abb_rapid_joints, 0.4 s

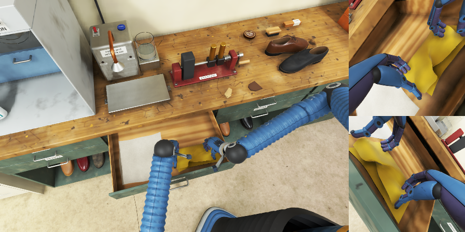R joints 6 60 -51 130 3 -82 93, 418 -325 726, -2 1 -100, 88 -47 -2, 40, tips 16 14 144, 23 69 142, 6 69 142, -10 70 137. L joints 42 8 -69 87 45 -75 7, 565 -203 735, -23 20 -95, -44 85 28, 69, tips 15 1 143, 23 -83 142, 6 -83 142, -11 -85 138. Torso joints 480. Camera 393 52 1717, 27 -42 -87, -86 -51 -2
T_ROB_R: MoveAbsJ [6.4,60.2,-50.8,129.8,3.1,-81.5,92.6], vmax, fine, tool0;
T_ROB_R: g_MoveTo 39.7;
T_ROB_R: Set_thumb [15.5,14.5,144.4];
T_ROB_R: Set_index [23.3,68.8,142.0];
T_ROB_R: Set_middle [6.3,69.4,142.0];
T_ROB_R: Set_ring [-10.4,69.8,137.5];
T_ROB_L: MoveAbsJ [42.2,7.5,-68.9,86.5,45.3,-74.6,6.8], vmax, fine, tool0;
T_ROB_L: g_MoveTo 69.4;
T_ROB_L: Set_thumb [14.9,1.0,142.5];
T_ROB_L: Set_index [23.4,-83.5,141.8];
T_ROB_L: Set_middle [6.3,-83.5,141.6];
T_ROB_L: Set_ring [-10.6,-84.6,137.6];
Set_torso [479.7];

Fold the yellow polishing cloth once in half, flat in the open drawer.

T_ROB_R: MoveAbsJ [5.9,61.5,-51.3,130.3,3.2,-79.6,91.2], vmax, fine, tool0;
T_ROB_R: g_MoveTo 39.5;
T_ROB_R: Set_thumb [14.0,13.7,144.4];
T_ROB_R: Set_index [22.3,67.6,141.9];
T_ROB_R: Set_middle [5.5,69.4,141.9];
T_ROB_R: Set_ring [-10.4,69.6,137.8];
T_ROB_L: MoveAbsJ [42.2,7.5,-68.9,86.3,45.3,-74.8,6.9], vmax, fine, tool0;
T_ROB_L: g_MoveTo 71.3;
T_ROB_L: Set_thumb [14.9,1.3,142.6];
T_ROB_L: Set_index [23.3,-85.1,142.0];
T_ROB_L: Set_middle [6.1,-86.0,142.4];
T_ROB_L: Set_ring [-10.5,-84.2,137.7];
